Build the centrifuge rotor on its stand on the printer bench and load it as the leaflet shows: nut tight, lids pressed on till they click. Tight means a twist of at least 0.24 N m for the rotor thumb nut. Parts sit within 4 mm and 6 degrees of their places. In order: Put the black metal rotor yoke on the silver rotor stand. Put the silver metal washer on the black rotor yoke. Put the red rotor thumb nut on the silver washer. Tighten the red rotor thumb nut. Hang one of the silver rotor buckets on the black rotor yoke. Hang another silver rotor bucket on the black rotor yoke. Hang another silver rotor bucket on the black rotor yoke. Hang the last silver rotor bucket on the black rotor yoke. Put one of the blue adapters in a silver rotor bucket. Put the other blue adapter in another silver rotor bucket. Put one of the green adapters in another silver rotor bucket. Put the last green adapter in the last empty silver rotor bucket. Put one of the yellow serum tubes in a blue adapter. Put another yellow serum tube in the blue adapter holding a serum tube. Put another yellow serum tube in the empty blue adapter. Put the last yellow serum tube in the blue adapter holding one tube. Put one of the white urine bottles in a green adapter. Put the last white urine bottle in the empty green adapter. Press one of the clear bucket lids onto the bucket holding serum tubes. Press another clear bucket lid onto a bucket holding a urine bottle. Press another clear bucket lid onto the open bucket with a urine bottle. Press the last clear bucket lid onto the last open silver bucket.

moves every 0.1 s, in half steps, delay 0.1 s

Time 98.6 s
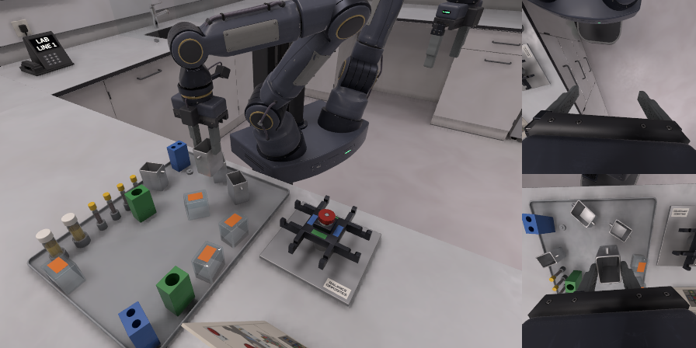C539 R467596395502600503588500452042e538528419 L610563441500600500580500560110e603515519

R594490448501502497500
R593492449503504496500e551534510
R593494446e540522519
R593494446502502499500e523504533
R594490448501502497500e508490539
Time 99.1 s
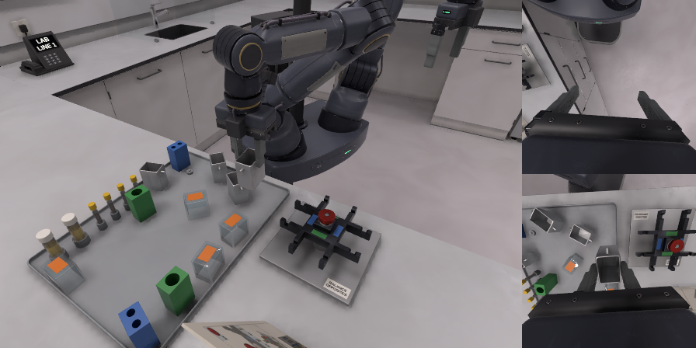C539 R493594380503600505587500450042e553537423 L610563441500600500580500560110e603515519

R593492446501504497500e507498521
R594494443e512510505
R594494443501502497500e504504503
R593492446503502496500e500502496
R594490448503504496500e506512483
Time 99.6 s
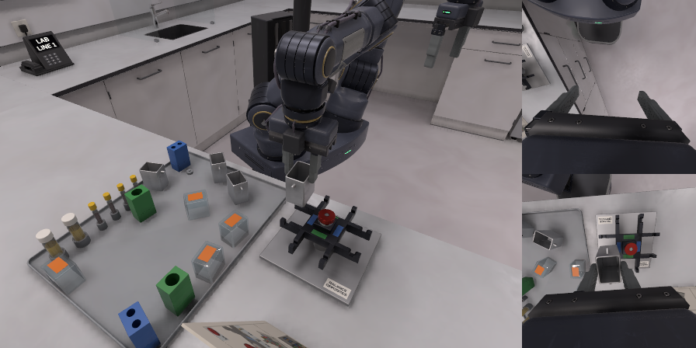C539 R518593365504600507585500448042e556537428 L610563441500600500580500560110e603515519

R593494446e503510480
R589506446501502497500e496508477
R579520452501504497500
R557540466501504497500
R537556480501502497500
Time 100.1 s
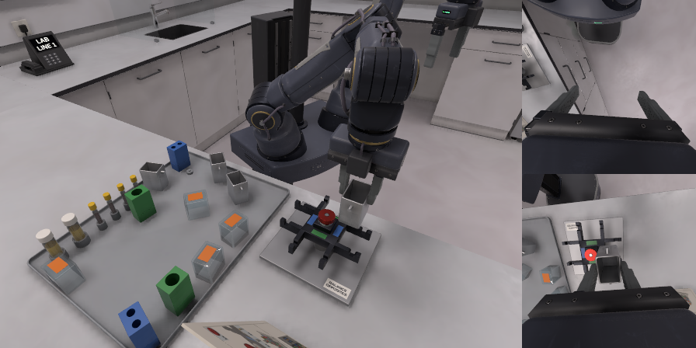C539 R543597350506599510584500445042e557542421 L610563441500600500580500560110e603515519

R516552491
R503536498499502498500
R498516501
hold
hold
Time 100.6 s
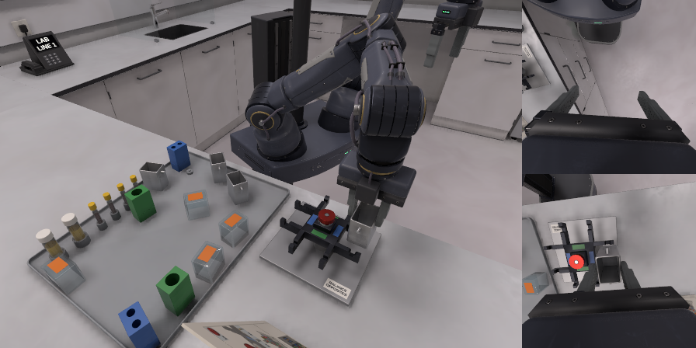C539 R545605349507599509583499444042e559545420 L610563442500600500580500560110e603515519

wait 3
R497504502
R497512502
R498514501
R498510501e506512494
R495508498
R493508495
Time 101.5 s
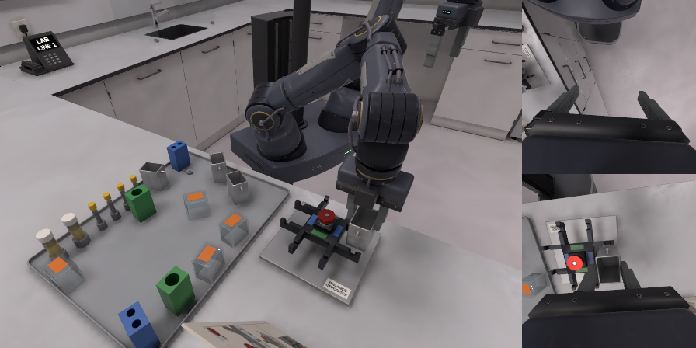C539 R545608349507599509583499444042e560546419 L610563442500600500580500560110e603515519

R496508497498500501500
R498508501496500505500
R500512504490500508500
R501514506486500508500
R501520506488500507500
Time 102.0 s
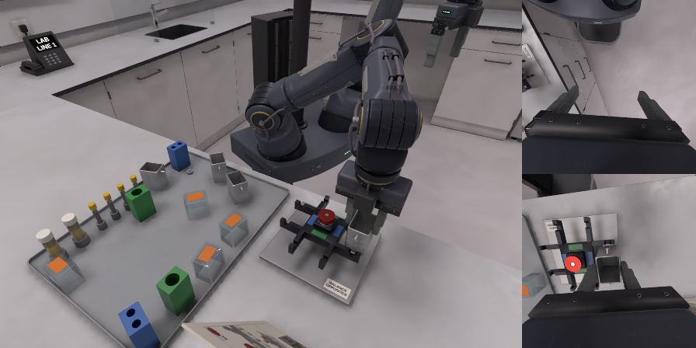C539 R545611349505600507583500444042e562548420 L610563442500600500580500560110e603515519

R500524504494500506500
R500528504495500503500
R500532504
R499534503498500501500e515520498
R499532503
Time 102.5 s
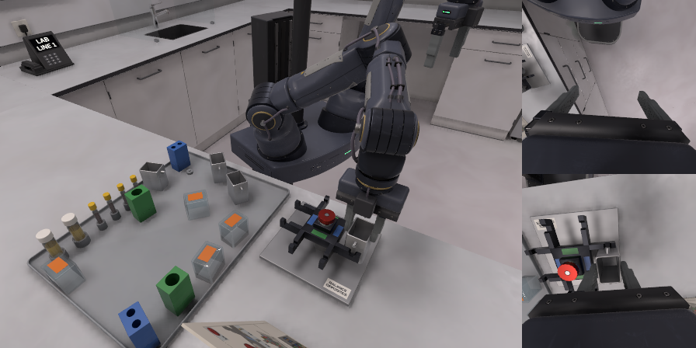C539 R546619350501600500583499444042e566551425 L610563442500600500580500560110e603515519

R499524503
R499516503
R498506501
R498500501
hold
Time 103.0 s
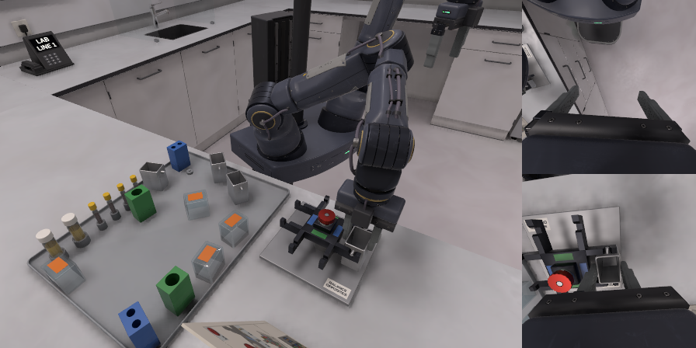C539 R546625350500600500583500444042e568554424 L610563442500600500580500560110e603515519

hold
hold
hold
hold
R498500501500500500514
R498500501500500500511
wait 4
R497488502500498500500
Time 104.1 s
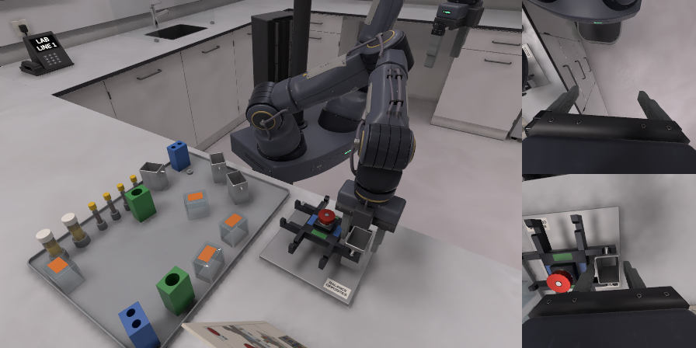C539 R546625350500600500583500444052e568554424 L610563441500600500580500560110e603515519

R497470502500496500500
R490446508500490500506
R480428518500476500500e480464518
R463432532500466500500e478458526
R440458549500464500500e475454534
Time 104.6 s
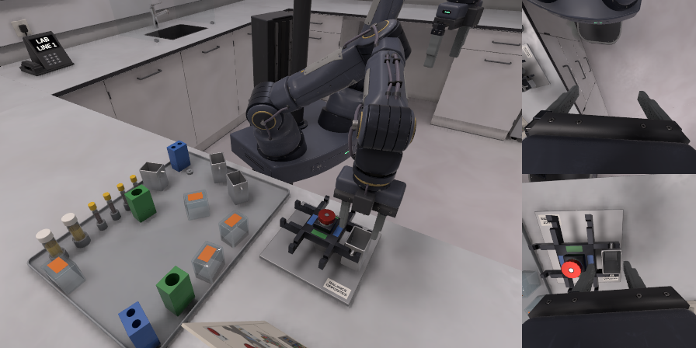C539 R544614351500600499588499453058e565548427 L610563442500600500580500560110e603515519

R424480561500466500500e473454538
R414496568501466502500e470456537
R411504570501468502500e469458535
R411506570501468502500e466460533
R410508573501468502500e460460531
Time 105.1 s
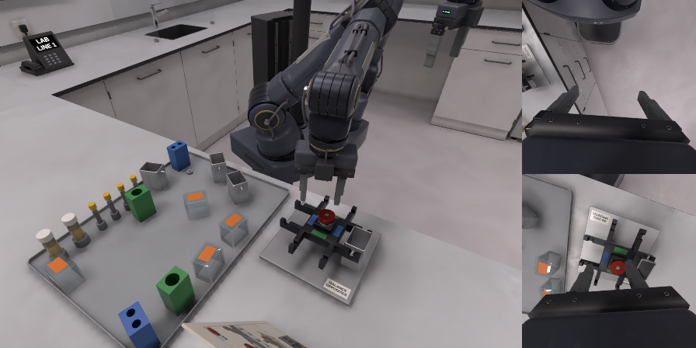C539 R522609369501600500599499486058e555533439 L610563442500600500580500560110e603515519

R413508571500468500500e458462528
R412506572500468500500
R412506572501468502500
R412508572501468502500
R413508569501468502500
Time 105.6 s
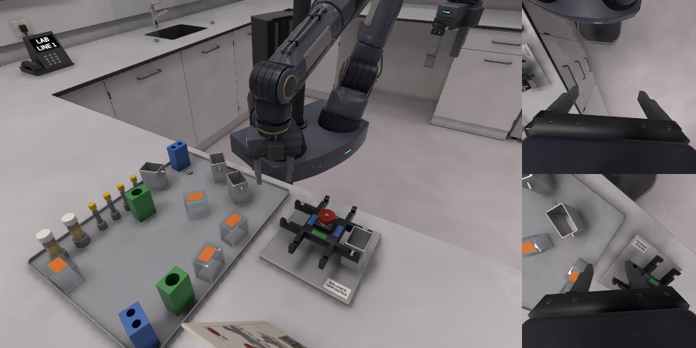C539 R498612388501600500599499517058e541523446 L610563442500600500580500560110e603515519

R420516562499470503500
R431530557499472503500
R448534542501478502500
R468528525501486502500
R482518512501492502500
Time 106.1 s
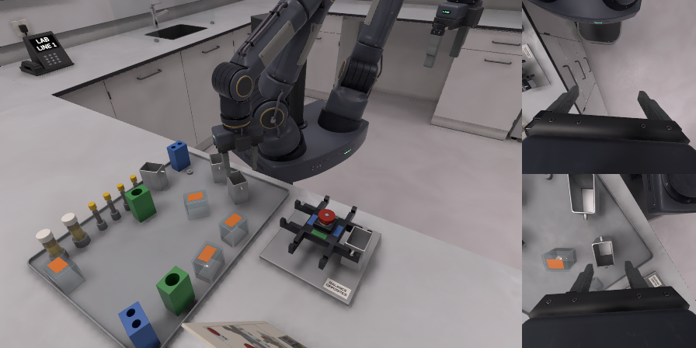C539 R481618402501600500591499540058e529517447 L610563442500600500580500560110e603515519

R492508507
hold
hold
hold
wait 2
R498514501
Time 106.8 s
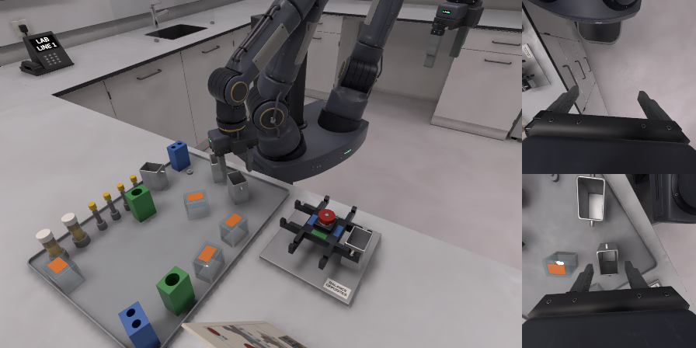C539 R480620403500600500590500543058e528517446 L610563442500600500580500560110e603515519

R496530500
R496532500
R498524501
R501512502
hold
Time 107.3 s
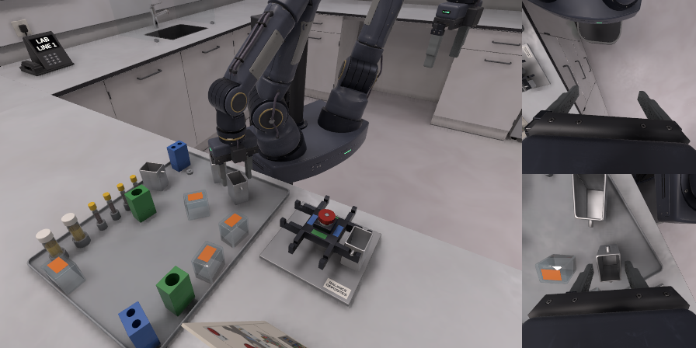C539 R479626403501600501590499543058e522515442 L610563441500600500580500560110e603515519

hold
R499498503498500501493
hold
hold
R498500501
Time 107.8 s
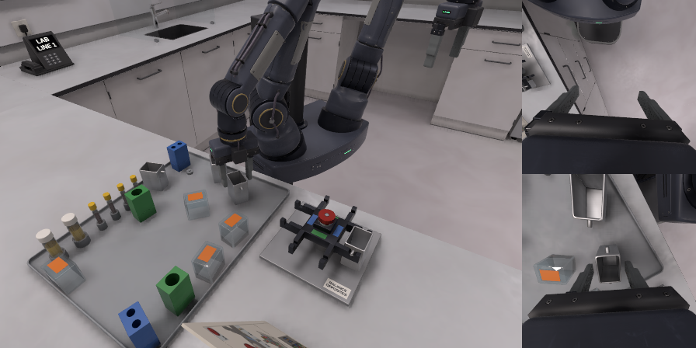C539 R479627403500600500590500543058e523515443 L610563442500600500580500560110e603515519

R498500501500500500493
R498500501500500500493
R499500503500500500493
R499498503500500500493
hold
